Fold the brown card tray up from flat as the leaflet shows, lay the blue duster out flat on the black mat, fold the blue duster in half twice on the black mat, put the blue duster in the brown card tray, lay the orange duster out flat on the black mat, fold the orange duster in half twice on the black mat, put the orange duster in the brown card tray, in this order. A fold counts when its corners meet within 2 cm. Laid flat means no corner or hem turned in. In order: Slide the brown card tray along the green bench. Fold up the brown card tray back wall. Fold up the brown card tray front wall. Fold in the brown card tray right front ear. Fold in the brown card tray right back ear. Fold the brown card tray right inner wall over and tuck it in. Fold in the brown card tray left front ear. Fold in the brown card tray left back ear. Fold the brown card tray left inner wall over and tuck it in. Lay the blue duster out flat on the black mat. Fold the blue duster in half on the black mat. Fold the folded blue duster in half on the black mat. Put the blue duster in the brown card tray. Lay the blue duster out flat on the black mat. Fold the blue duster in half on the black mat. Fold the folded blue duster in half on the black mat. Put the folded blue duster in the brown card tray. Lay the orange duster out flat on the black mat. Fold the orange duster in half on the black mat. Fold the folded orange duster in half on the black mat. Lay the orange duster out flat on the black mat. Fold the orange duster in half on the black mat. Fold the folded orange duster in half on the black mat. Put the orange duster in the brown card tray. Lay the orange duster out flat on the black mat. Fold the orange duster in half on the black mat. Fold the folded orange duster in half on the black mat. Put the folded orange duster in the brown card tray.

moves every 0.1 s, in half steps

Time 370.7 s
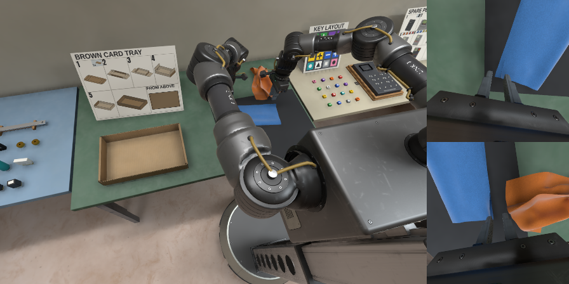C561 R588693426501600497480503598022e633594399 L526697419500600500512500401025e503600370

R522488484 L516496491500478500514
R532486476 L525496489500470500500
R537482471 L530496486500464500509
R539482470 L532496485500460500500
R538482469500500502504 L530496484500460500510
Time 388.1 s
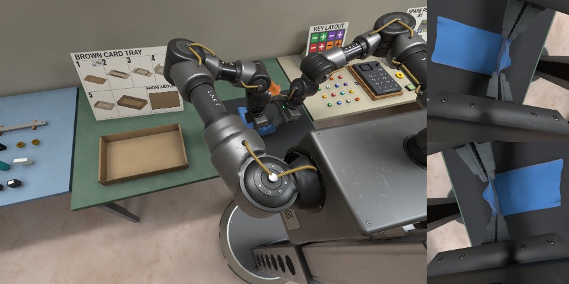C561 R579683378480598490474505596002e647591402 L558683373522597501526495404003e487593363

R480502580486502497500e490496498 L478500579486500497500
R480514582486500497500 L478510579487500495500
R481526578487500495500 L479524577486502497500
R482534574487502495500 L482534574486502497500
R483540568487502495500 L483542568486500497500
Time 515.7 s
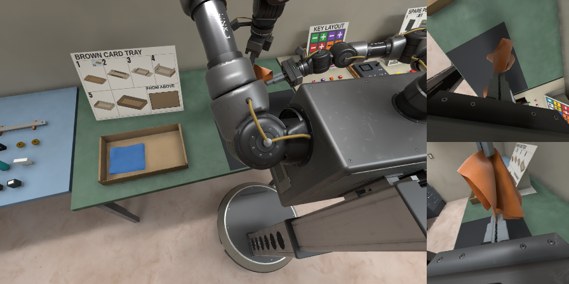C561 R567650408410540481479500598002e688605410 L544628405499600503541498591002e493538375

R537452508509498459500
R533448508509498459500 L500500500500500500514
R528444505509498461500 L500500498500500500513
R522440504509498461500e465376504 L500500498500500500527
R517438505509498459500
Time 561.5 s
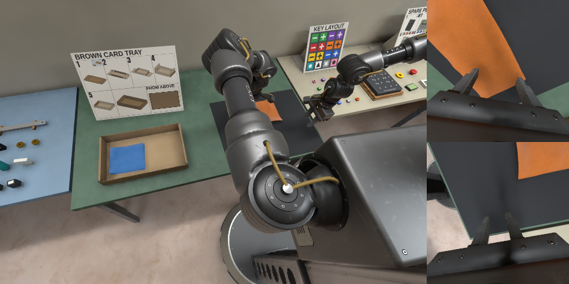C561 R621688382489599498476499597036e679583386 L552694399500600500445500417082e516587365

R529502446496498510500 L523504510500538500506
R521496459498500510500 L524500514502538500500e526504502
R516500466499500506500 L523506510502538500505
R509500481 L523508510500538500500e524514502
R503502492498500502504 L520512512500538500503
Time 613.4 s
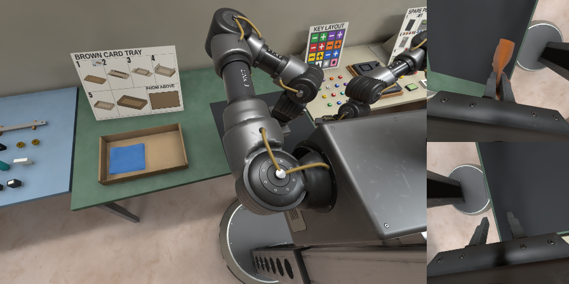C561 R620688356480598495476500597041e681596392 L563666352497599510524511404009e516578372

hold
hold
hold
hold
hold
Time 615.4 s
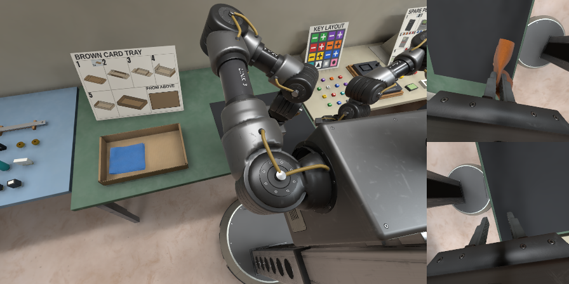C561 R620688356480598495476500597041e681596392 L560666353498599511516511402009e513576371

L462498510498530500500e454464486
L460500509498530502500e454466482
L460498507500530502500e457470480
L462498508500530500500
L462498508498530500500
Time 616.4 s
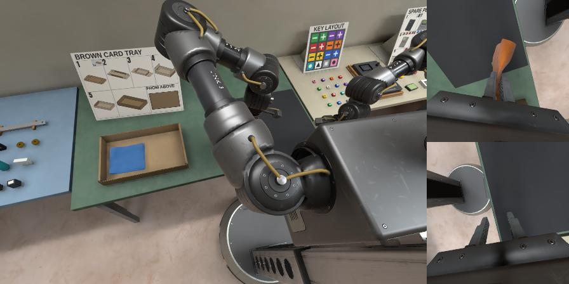C561 R620688356480598495476500597041e680596392 L540666357502600508462509408009e487570361

L460500507500530500500
L458500507498530500500
L460500507498530502500
L462500508500532502500
L462500508500532502500e459498469
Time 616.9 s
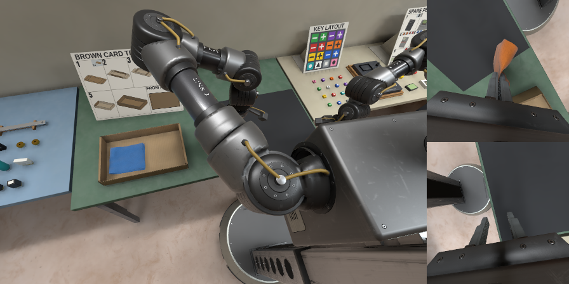C561 R620688356480598495476500597041e680596392 L530666359503600507439508421003e474571354

L460498507500530500500
L458498507498530500500
L458498507498530502500
L460498507500530502500
L462498508500530502500
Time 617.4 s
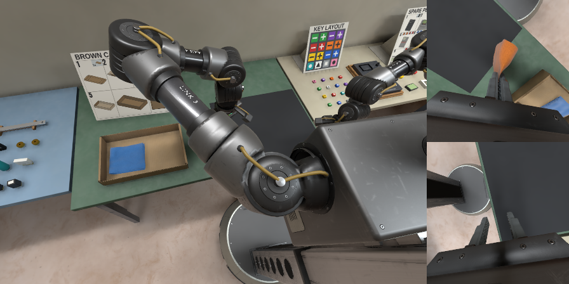C561 R620687356480598495476500597041e680596393 L521665361504600505422507437003e465571345

L462498508500532500500
L460498507498532500500e473496471
L461500505500530500500
L461500505500530502500
L461502505500530502500
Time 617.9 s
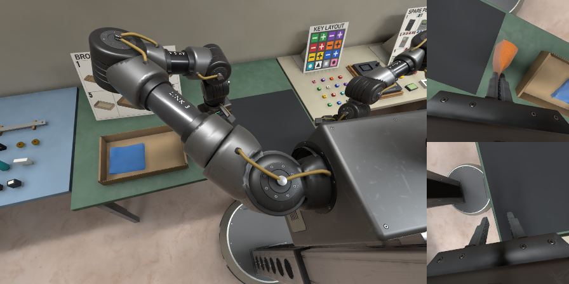C561 R620688356480598495476500597041e680596392 L511665363505600503407506463003e458571338

L462498508500530502500
L468498507500524500500
L475498504500518500500
L487500502500510500500
L496500501
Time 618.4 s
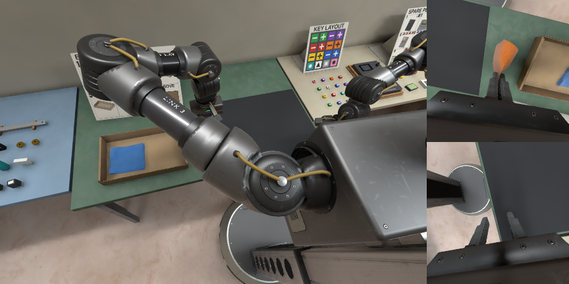C561 R620687356480598495476500597041e681596392 L505665364505600502403506478003e454572333

hold
hold
hold
hold
hold
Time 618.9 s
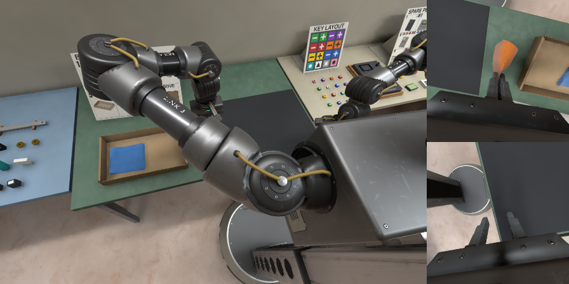C561 R620687356480598495476500597041e681596392 L505665364505600502403505478003e454572333

hold
hold
hold
hold
hold
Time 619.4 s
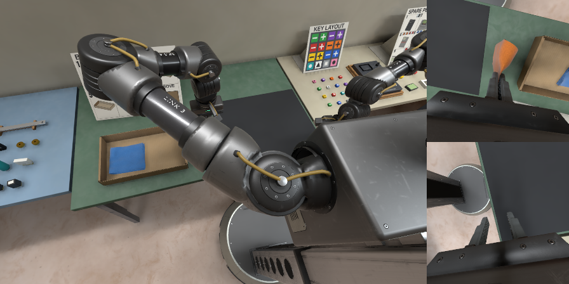C561 R620687356480598495476500597041e680596392 L505665364505600502403505478003e454572333

hold
R486494502499502506500 L502494500498496500500
R471488501500506512500 L504486503498490502500
R451480504501510518500 L505478505500482502500
R438474504500510522500 L507474505500476502500
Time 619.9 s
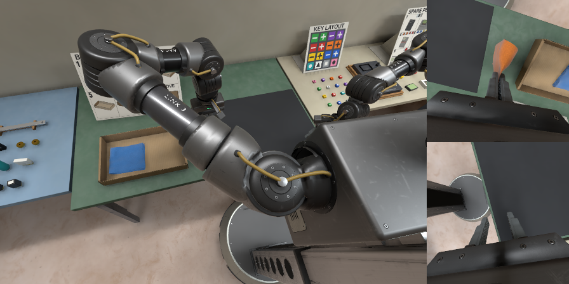C561 R614685356471596497480498598041e681597392 L505662365504600501405505469003e455570334

R430470504502512527500 L509472506498474500500
R428468504502512527500 L509470508498474500500
R428468504501514529500 L509470508500474502500
R428470504499512528500 L509470506500472502500
R430470504499512528500e501526496 L507470505500472502500e510474504
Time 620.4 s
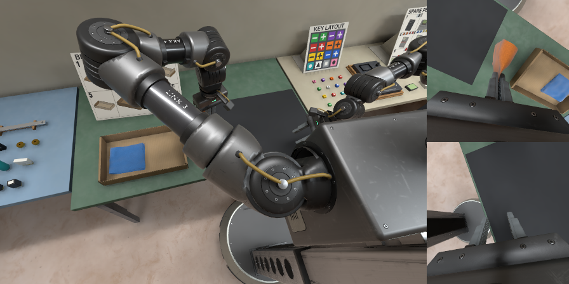C561 R596677357450587501491494599041e681601392 L507655366503600502415504448003e457566335

R428470506501512529500 L507470505498474500500
R428468506501514529500 L507470505498474502500
R430468506501514529500 L507470505498474502500e513466504
R430466506501514529500 L509470506500472502500e518456503
R430466506501512529500 L507470505500472500500
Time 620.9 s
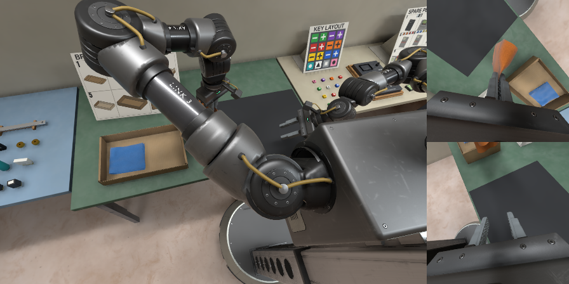C561 R578669359432573508504493600041e679609390 L509648368502600501429502430003e460558336

R430466504502512527500 L507470505498474502500
R430466504500512526500 L507470505498474502500
R430466506499514528500 L507472505498474502500
R432466507501514529500e491572470 L509470506500472500500
R434466505501512529500 L511470506500472500500
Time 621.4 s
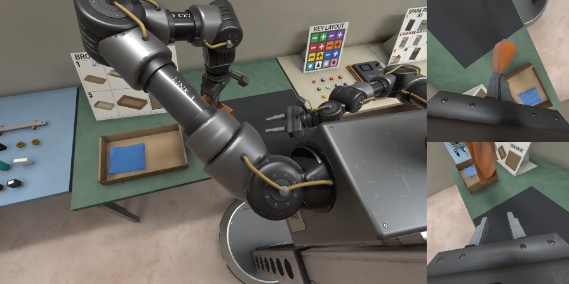C561 R561661360418555517517495598041e675623386 L511640369501600501447501415003e462552336

R432466505501512529500 L509470506500474502500e516466499
R432468507501514529500 L507472507498474502500e523458498
R436466507502512527500 L507472507498474502500
R448472507502510523500 L507474505500478500500
R461480503501508518500 L506482503500484500500
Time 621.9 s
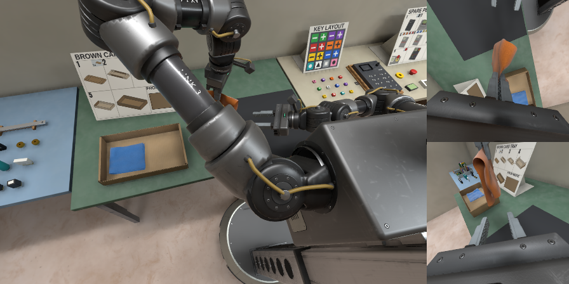C561 R546654362411537525527499596041e668642376 L513634371500600500466500406003e466545336

R478488500 L502490500500490500500
R492494501
hold
hold
hold
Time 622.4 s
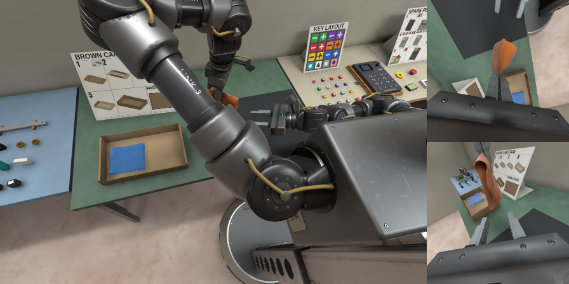C561 R544653362410535526528500596041e666646373 L513633371500600500469500405003e467544336

hold
hold
hold
hold
hold
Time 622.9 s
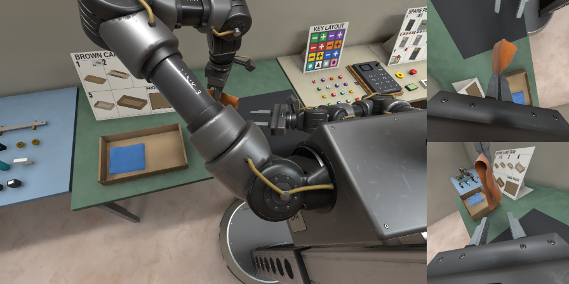C561 R544653362410535526528500596041e666646373 L513633371500600500469500405003e467544336

hold
hold
hold
hold
hold
L495506491498498500500
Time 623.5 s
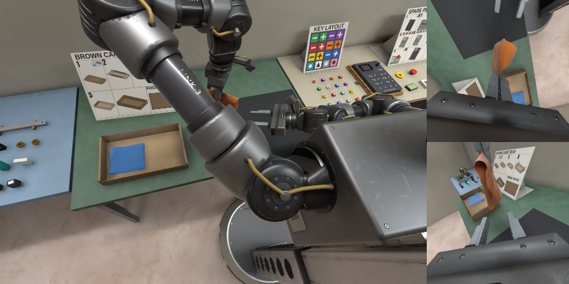C561 R544653362410535526528500596041e666646373 L513633371500600500469500405003e467544336

L487514482496496499500
L479524470494492499500
L472530461492490499500
L469532454490490498500
L467532454490490500500
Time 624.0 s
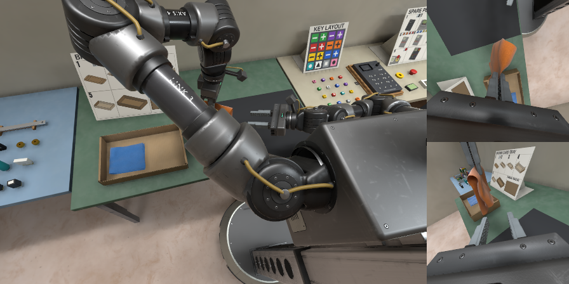C561 R544653362410535526528500596041e666646373 L507640362501600494475494403003e461549332

L469530456490490500500e473518477
L471532456492490499500
L469532454492490499500
L467532454490488500500
L468532452490488500500
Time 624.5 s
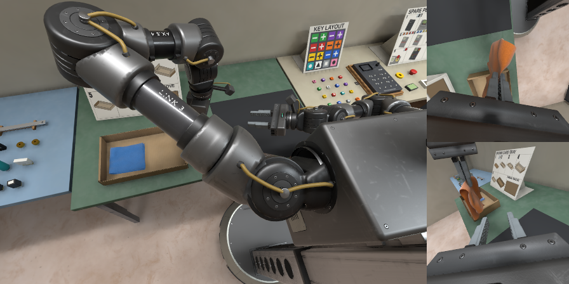C561 R544653362410535526528500596041e666646373 L499648351502599486484487402003e454555326

L467530454492488501500
L467528454492490501500
L468528452492488501500
L468526450492488501500
L468524450492488501500e475520457
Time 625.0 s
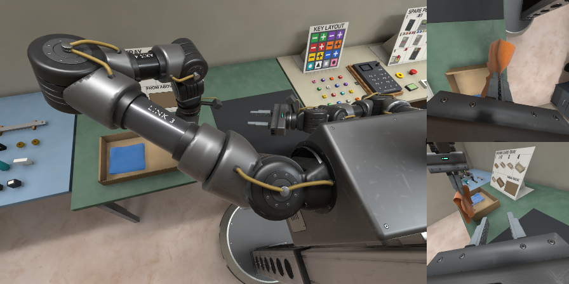C561 R544653362410535526528500596041e666646373 L491655339504598480494480402003e447562317

L466520451492488501500
L466518451494488501500
L466516448494488501500
L466514448493488503500
L464512447493486503500
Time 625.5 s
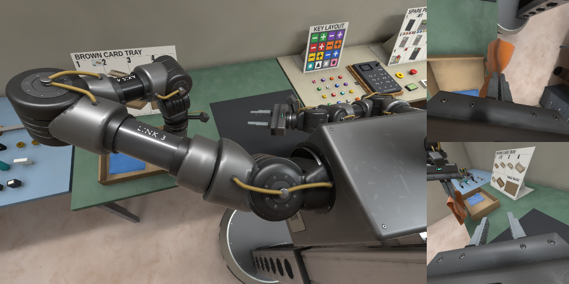C561 R544653362410535526528500596041e666646373 L483659326506597475505475403003e441568305

L466514450493486503500
L464516451493486503500e483522446
L461518453493488503500
L461524457495488503500
L460530461495488503500
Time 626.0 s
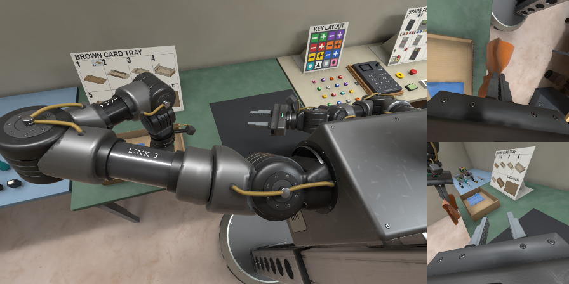C561 R544653362410535526528500596041e666646373 L474663316507596471515471406003e437574291

L460534475497490504500
L458540485499492504500
L463542504502494502500
L470538521502496502500
L480526533
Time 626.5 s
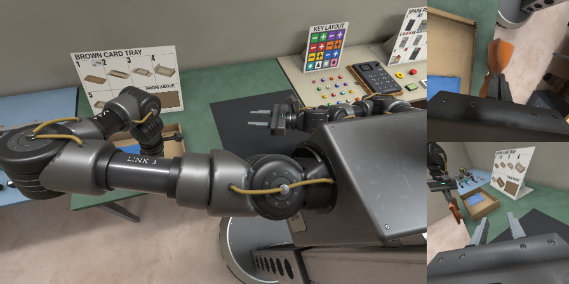C561 R544653362410535526528500596041e666646373 L464673315507595471522470407003e436580286

L488518536
L492514535
L494512535
L492512533
L492512535
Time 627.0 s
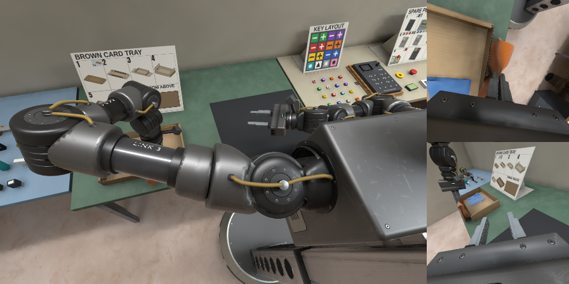C561 R544653362410535526528500596041e666646373 L462677323507595471522470407003e437578296

L492514533
L492514535
L493516531
L493516531
L493518531500498500500
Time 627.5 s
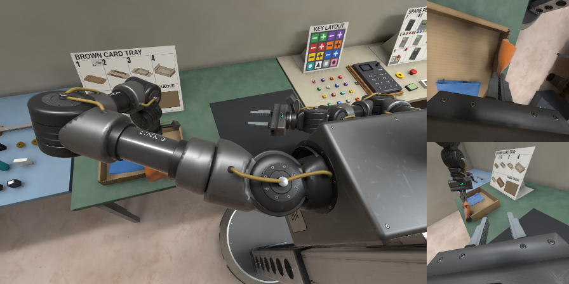C561 R544653362410535526528500596041e666646373 L460681331507595471522470407003e439579304

L493520531e507518528
Re500502500 L495522530498500500500
L496520526
L497514518
hold
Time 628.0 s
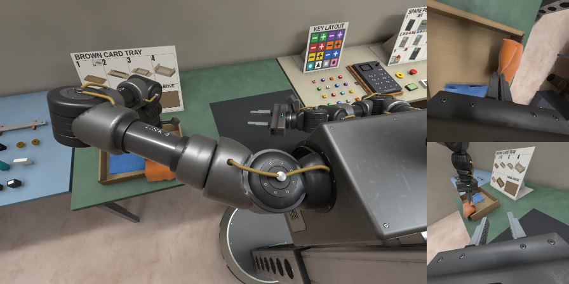C561 R544653362410535526528500596041e666646373 L459685338507595470522469408003e441583311

hold
hold
hold
hold
hold
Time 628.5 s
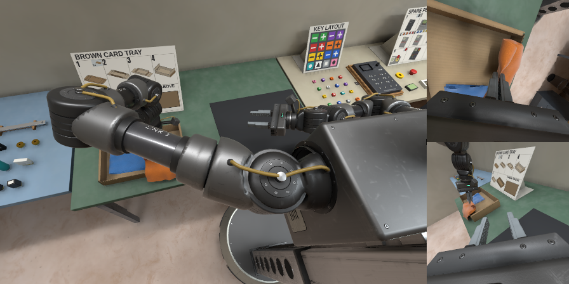C561 R544653362410535526528500596041e666646373 L459685337507595470522469407003e441583311

hold
hold
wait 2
L499502504498500500500
L500506510
L499512516498500500500
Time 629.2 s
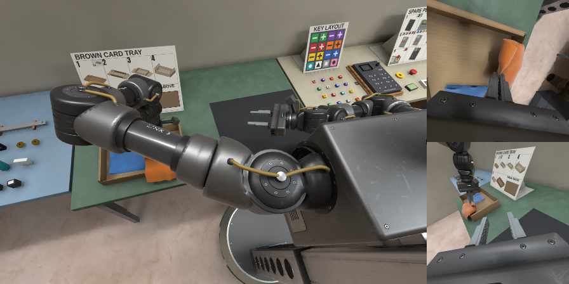C561 R544653362410535526528500596041e666646373 L459686339507595469522469408003e442583313

L500516522
L498518524498500500500
L500518524
L500520524
L500518526
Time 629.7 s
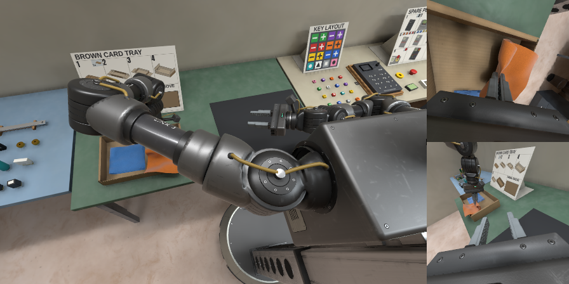C561 R544653362410535526528500596041e666646373 L458691345508595468522467408003e445586320

L498518526502500500500
L498516526504500501500e506518511
Re500500500 L496516526506500501500
L495516528508500503500
L495514530508500503500
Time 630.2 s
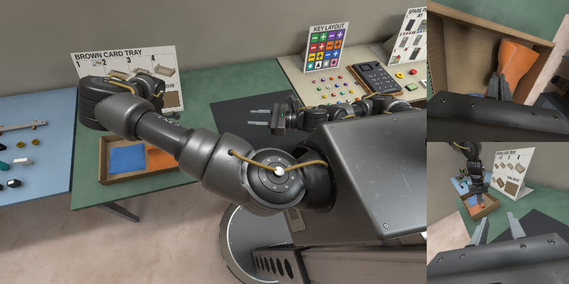C561 R544652362410535526528500596041e666646373 L457695351507596472522471407003e447588324

L496518526508500503500
L493516527508500501500
L491516527508500501500
L491516529510500502500
L493514529511500504500
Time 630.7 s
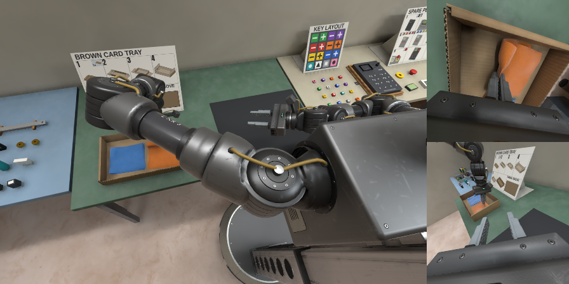C561 R544653362410535526528500596041e666646373 L456699358505598479523478405003e449591327

L493512531513500504500
L493510531512500502500
L493510527510500502500
L495508519
hold
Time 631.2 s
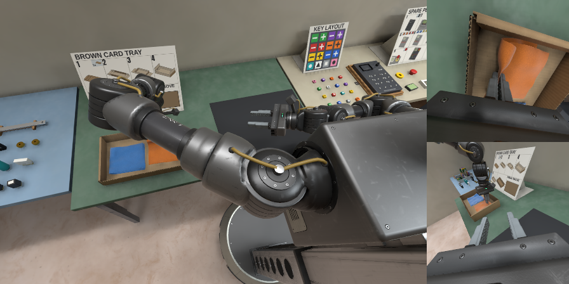C561 R544653362410534526528500596041e666646373 L454701364503599486523485404003e450592327

L499504504
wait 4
L499506504504500501506
L499506508506500501511
L498506510508500501500
L498502510508500501500
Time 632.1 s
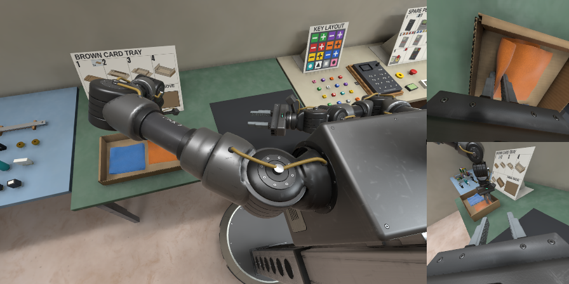C561 R544653362410535526528500596041e666646373 L454702366503599489523488403014e449593327

L499498508510500502500
L499494508510498502500
L499488506511498504500
L501482504510500504500
L500472498508502501500
